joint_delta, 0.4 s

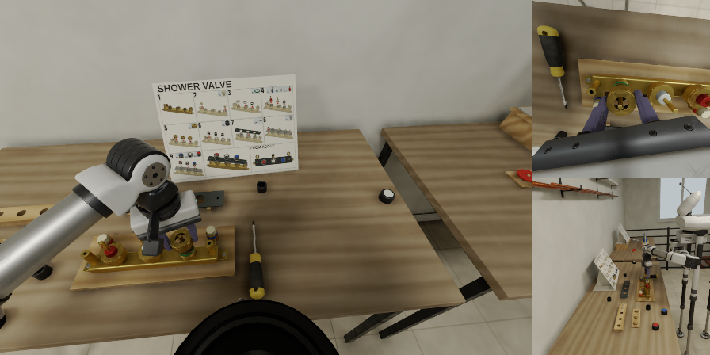R joints -99 94 76 139 77 96 122, 509 151 106, 0 0 -100, -30 95 0, 45. Torso joints 591. Base. Head -6 47. Camera 249 -8 563, 68 -7 -73, -10 -100 0

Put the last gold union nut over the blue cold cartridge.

R498494514504515495500489 B500500500
